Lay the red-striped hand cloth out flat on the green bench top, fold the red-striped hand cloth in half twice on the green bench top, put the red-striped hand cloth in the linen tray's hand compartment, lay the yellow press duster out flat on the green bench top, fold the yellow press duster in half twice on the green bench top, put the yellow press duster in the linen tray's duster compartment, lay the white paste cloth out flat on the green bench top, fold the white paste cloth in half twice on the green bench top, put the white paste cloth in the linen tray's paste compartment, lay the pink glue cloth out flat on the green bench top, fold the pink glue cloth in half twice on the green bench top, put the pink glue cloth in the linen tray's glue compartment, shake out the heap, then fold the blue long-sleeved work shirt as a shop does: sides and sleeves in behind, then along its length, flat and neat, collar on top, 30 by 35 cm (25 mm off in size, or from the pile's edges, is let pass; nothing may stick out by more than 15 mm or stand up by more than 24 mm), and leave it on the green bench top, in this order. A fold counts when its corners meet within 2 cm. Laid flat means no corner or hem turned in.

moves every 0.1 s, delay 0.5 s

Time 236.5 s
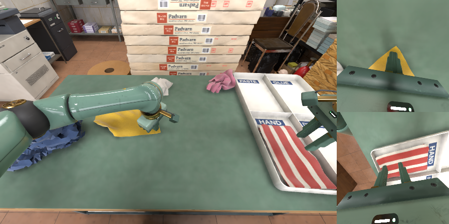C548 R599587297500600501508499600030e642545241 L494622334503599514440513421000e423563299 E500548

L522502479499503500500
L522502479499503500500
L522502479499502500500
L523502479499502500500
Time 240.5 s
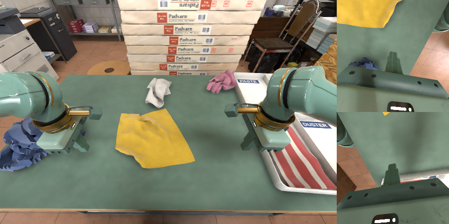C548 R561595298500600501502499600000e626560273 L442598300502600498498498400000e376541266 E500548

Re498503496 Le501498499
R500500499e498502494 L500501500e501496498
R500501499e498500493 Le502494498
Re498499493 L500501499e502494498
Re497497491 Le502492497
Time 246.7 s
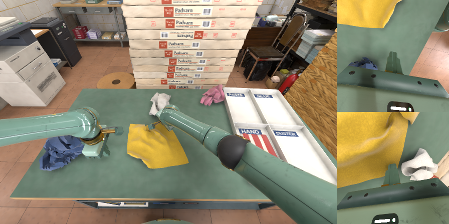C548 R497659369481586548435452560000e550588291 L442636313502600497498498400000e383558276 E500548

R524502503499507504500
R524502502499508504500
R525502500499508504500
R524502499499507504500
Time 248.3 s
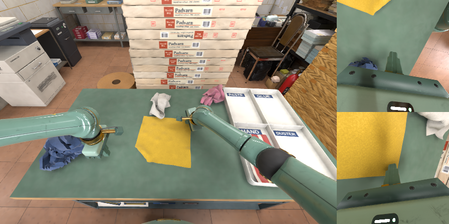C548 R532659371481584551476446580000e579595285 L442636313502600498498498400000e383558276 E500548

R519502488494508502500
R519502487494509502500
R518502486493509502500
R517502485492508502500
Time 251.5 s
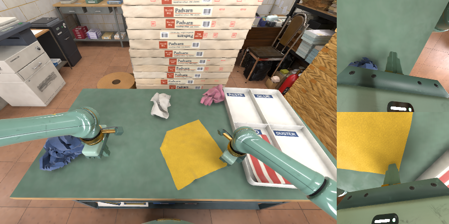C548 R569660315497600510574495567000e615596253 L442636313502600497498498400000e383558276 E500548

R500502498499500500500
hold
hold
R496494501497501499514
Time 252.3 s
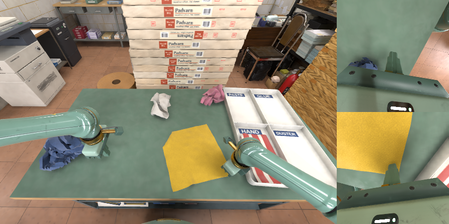C548 R569660305498600510583496555000e619595246 L442636313502600497498498400000e383558275 E500548

R468493518498509500528
R461496521500511500500
R461497521500511499521
R461498522500510500500
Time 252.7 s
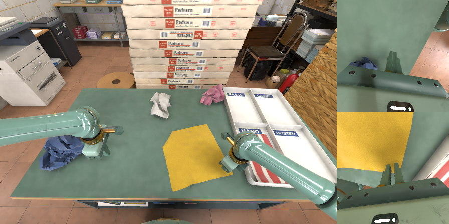C548 R567654306500600504584498554010e617595250 L442636313502600497498498400000e383558275 E500548

R461498523501510500521
R463498522501510500500
R466500520501510500500
R479506513
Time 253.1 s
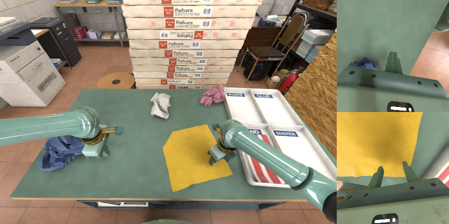C548 R553650314501600501591499542067e603599264 L442636313501600497498498400000e383558275 E500548

R493512505500502501500
R500516500
R502517500
R501517500501500500500
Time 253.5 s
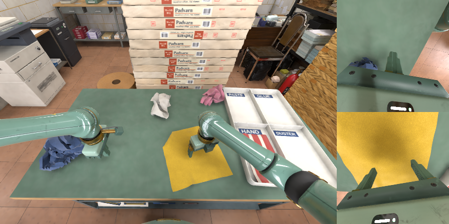C548 R539650323502600500596498530095e591600273 L442636313501600498498498400000e383558275 E500548

R500515499
R500509499
R500503499
R500503499
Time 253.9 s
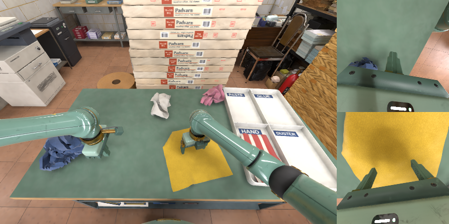C548 R533654326501600500597499524095e585601275 L442636313502600498498498400000e383558276 E500548

hold
R500503499500499500500
R499503499500494500500
R499503499500489500500
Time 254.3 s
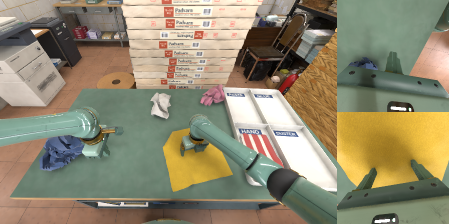C548 R533660327501600501597499524094e584603274 L442636313502600498498498400000e383559276 E500548

R499503499500486500500
R499503499500485500500
R499503499499485500500
R499503498499486500500
R498503498500486500500
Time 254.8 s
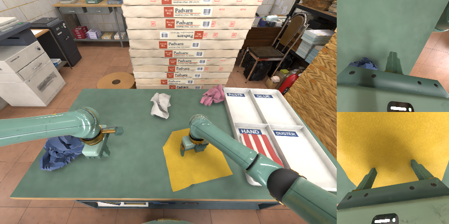C548 R533660327501600501596499527094e584603274 L442636313502600498498498400000e383559276 E500548

R498503497500485500500
R499503497500485500500 L500500500
R499503497500485500500
R499503497500485500500
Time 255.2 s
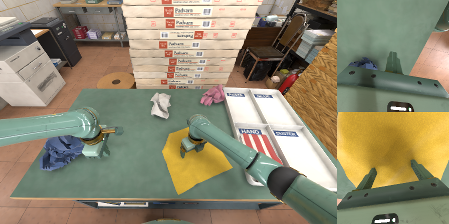C548 R532660327501600501589499546095e584602275 L442636313502600498498498400000e383559276 E500548

R499503497500485499500
R499503497500486499500
R500503496500485500500
R500503495500485500500
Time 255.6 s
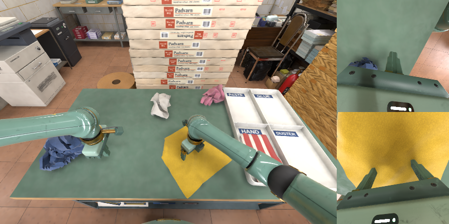C548 R531660326500600502576499565095e585601276 L442636313502600498498498400000e383559276 E500548

R499503496500485500500
R498503496500485499500
R498503496500485499500
R499502496500486500500
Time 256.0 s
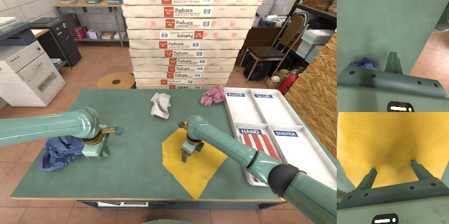C548 R530660325500600501563499578094e585601276 L442636313502600497498498400000e383559276 E500548

R500502496500486500500
R499502495500485500500
R499502494500485500500
R499502493500485500500
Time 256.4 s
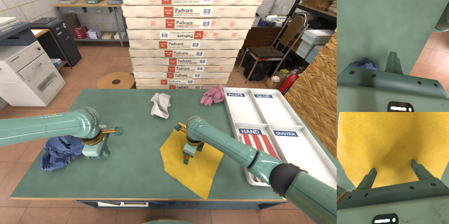C548 R530660323500600501542499591094e585600277 L442636313502600497498498400000e383559276 E500548

R500502493500486500500
R501502495500491499500
hold
R501502498500499500500
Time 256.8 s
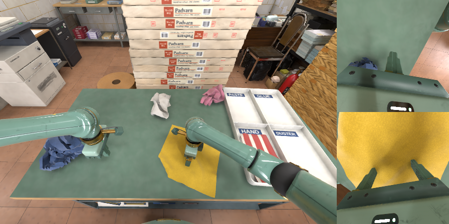C548 R529660322500600501526499597094e586600277 L442636313502600498498498400000e383559276 E500548

hold
R501502498500499500500
R500502496500495500500
R499503494500491500500
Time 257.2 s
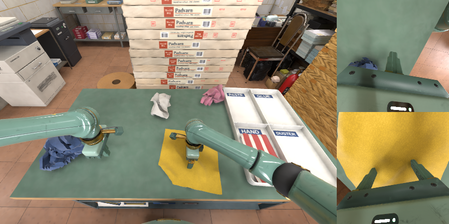C548 R529660320500600501508499600094e587600276 L442636313502600498498498400000e383559276 E500548

R499503492500489500500
R500503491500489500500
R500503492500489500500
R499503492500489500500
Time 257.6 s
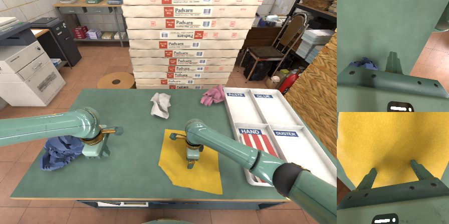C548 R529660319499600501507499600094e587600276 L442636313502600498498498400000e383559276 E500548

R500502491500489500500
R500502490500489500500
R500502489500489500500e502504494
R499502489500489500500
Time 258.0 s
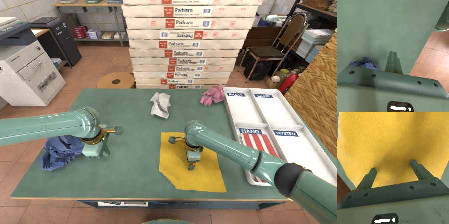C548 R528660317499600501493499600094e588600276 L442636313502600498498498400000e383559276 E500548

R499502489500489500500
R499502490500489500500
R500503489500489500500
R500503488500489500500
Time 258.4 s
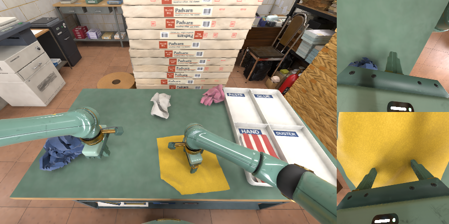C548 R528660314499600501478499597094e589600275 L442636313502600497498498400000e383559276 E500548

R500503488500489500500
R500503488500489500500
R500503488500489500500
R500503487500489500500
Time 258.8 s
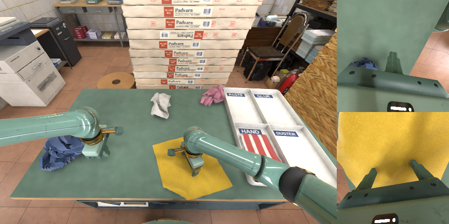C548 R528660309499600501461499592094e590600273 L442636313502600497498498400000e383558275 E500548

R500503487500489500500
R500503487500489500500
R500503487500489500500
R500503487500489500500
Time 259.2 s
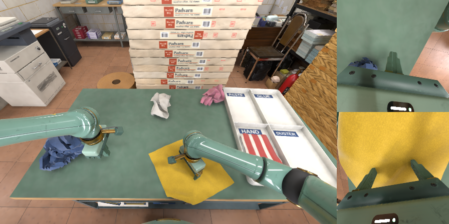C548 R527660306499600501448499586094e591600273 L442636313502600497498498400000e383558276 E500548

R500503486500489500500
R500503487500489500500
R500503491
hold
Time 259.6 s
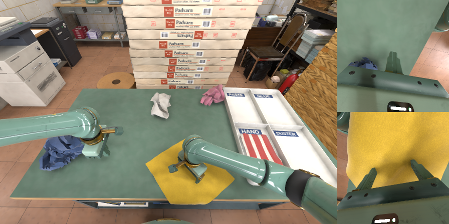C548 R527660301499600501435499576094e593601272 L442636313502600497498498400000e383558276 E500548

R500503497499499501500
hold
R501503498500500500500
hold
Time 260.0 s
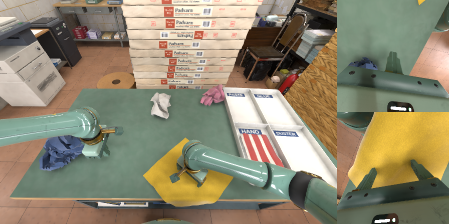C548 R527660296499600501423499564094e594601271 L442636313502600497498498400000e383558276 E500548

hold
hold
hold
hold
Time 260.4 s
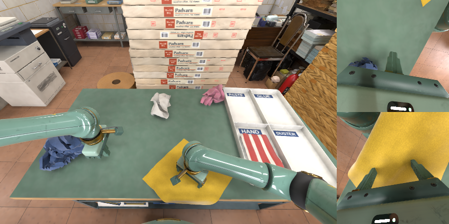C548 R527660296499600500422499563094e594601271 L442636313502600497498498400000e383558276 E500548

hold
hold
hold
hold
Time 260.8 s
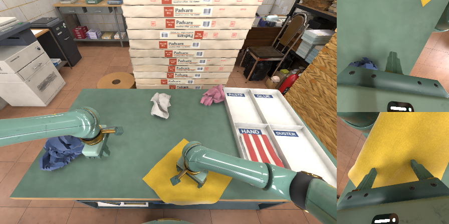C548 R527660296499600501423499563094e594601271 L442636313502600498498498400000e383558276 E500548

hold
hold
hold
hold
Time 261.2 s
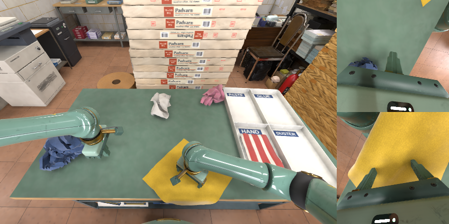C548 R527660296499600501423499563094e594601271 L442636313502600498498498400000e383558276 E500548

hold
R501502502
R501502507
R501502511
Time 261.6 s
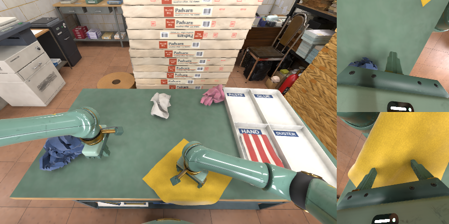C548 R527660296499600501423499563094e594601271 L442636313502600498498498400000e383558276 E500548

R501503512
R501503512
R502503512
R503502512
R503502512
R503502512
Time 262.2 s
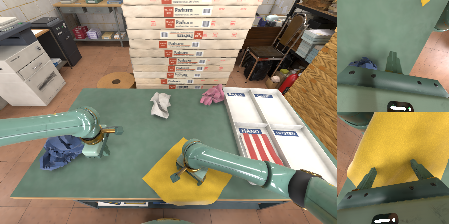C548 R527660298499600500423499563095e594600272 L442636313502600498498498400000e383559276 E500548

R502502512
R502502512
R502502512
R502502512
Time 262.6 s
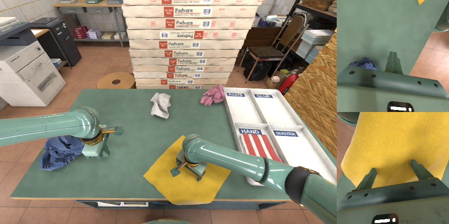C548 R527660303499600500423499563095e593599274 L442636313502600498498498400000e383558276 E500548

R502502512
R502502512
R503502512
R502502512
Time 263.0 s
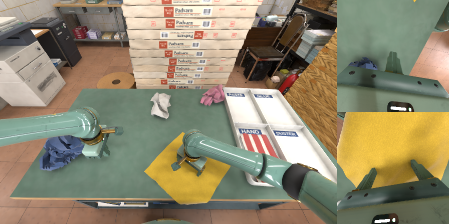C548 R528660308499600500423499563095e592598276 L442636313502600498498498400000e383559276 E500548

R502502512
R502502511
R502502511
R502502511
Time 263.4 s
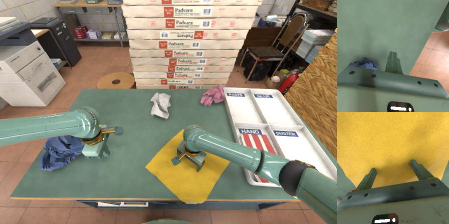C548 R528660313499600500423499563095e590597278 L442636313502600498498498400000e383559276 E500548

R502502511
R501502511
R501502511
R502502512
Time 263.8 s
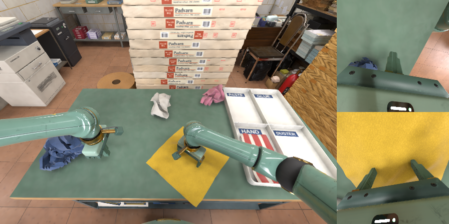C548 R529660318499600500423499563095e588596280 L442636313502600498498498400000e383559276 E500548

R502502511
R502502507
hold
hold
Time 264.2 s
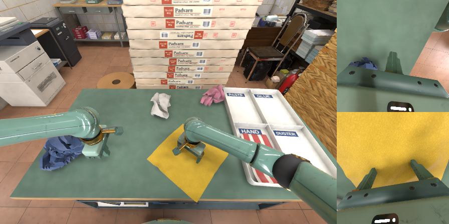C548 R529660322499600500423499563095e587596281 L442636313502600498498498400000e383559276 E500548

hold
R497502499500505500500
R493502497500509500500
R491502495500511500500
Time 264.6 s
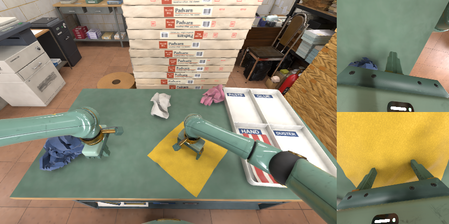C548 R529660326499600500423499563095e586595283 L442636313502600498498498400000e383558276 E500548

R490502495500511500500
R490502495500511500500
R490502495500512500500
R489503494500512501500
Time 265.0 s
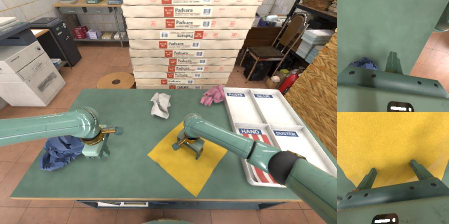C548 R528660326499600501426499567094e585595283 L442636313502600498498498400000e383558276 E500548

R490503494500512501500
R490503493500511500500
R490503494500511500500
R489503494500512501500
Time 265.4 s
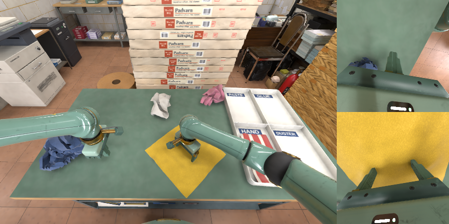C548 R524660325499600501437499578094e582596283 L442636313502600498498498400000e383558276 E500548

R490503495500512501500
R490502494500511500500
R489502494500512500500
R490502495500512501500
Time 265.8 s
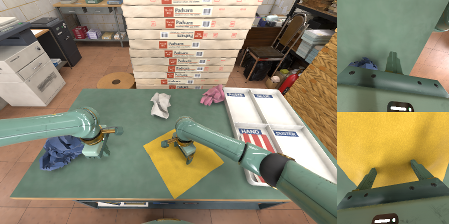C548 R520660323500600501451499587095e580597282 L442636313502600498498498400000e383559276 E500548

R490502495500511501500e491506495
R490502495500511500500
R490502495500512500500
R490502494500512500500
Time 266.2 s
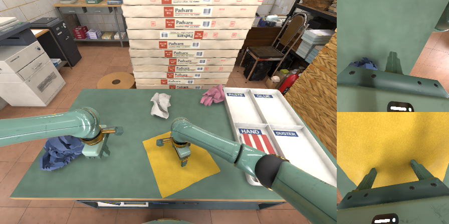C548 R515660321500600501469499595095e576598282 L442636313502600497498498400000e383558276 E500548

R490502494500512500500
R491502495500512500500
R490502495500512500500
R490502495500512500500
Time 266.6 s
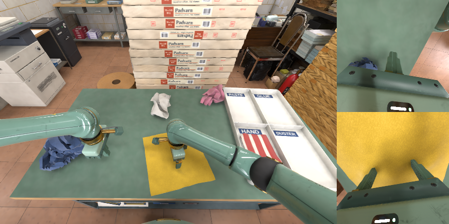C548 R512660319500600501482499598095e573600281 L442636313502600498498498400000e383558276 E500548

R491503495500511500500
R494503496500507501500
hold
R500503498500501500500
